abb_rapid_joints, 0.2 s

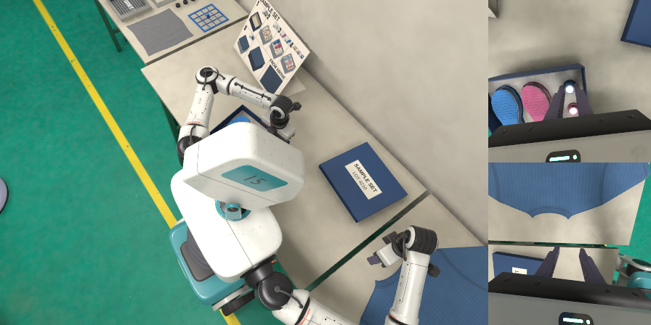R joints 85 63 -62 107 -86 113 -43, 420 -328 189, 1 0 -100, -100 3 -1, 50. L joints 85 56 -77 121 92 -98 81, 386 226 109, 0 0 -100, 27 -96 0, 24. Torso joints 311. Base. Camera -50 -234 1214, 23 37 -90, 86 -51 1
T_ROB_R: MoveAbsJ [85.0,62.5,-62.5,107.0,-85.6,112.6,-43.3], vmax, fine, tool0;
T_ROB_R: g_MoveTo 49.7;
T_ROB_L: MoveAbsJ [84.6,55.8,-77.3,120.7,91.5,-98.4,80.5], vmax, fine, tool0;
T_ROB_L: g_MoveTo 24.5;
Set_torso [310.7];
Set_base [0.0,0.0,0.0];

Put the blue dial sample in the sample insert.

T_ROB_L: MoveAbsJ [84.3,55.8,-77.5,120.8,91.1,-98.1,80.5], vmax, fine, tool0;
T_ROB_L: g_MoveTo 0.0;
Set_base [-0.1,0.0,0.0];
